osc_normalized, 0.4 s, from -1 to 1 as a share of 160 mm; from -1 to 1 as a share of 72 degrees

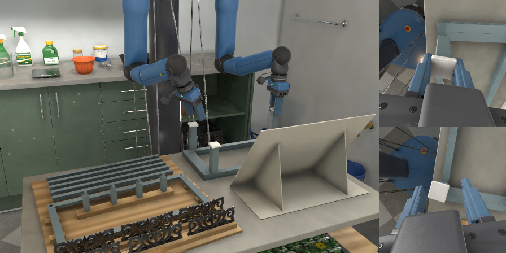R 329 -106 1028, -10 45 -89, 99 16 -3, 56. L 384 253 1002, 0 -1 -100, 95 -32 1, 33. Base. Camera 1412 -826 1492, -78 50 -37, 53 85 2

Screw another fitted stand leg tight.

[-0.030, -0.006, -0.017, -0.131, -0.153, 0.332, -0.18, -0.005, 0.016, -0.022, 0.012, 0.002, 0.002, 1.00, 0.000, 0.000, 0.000]
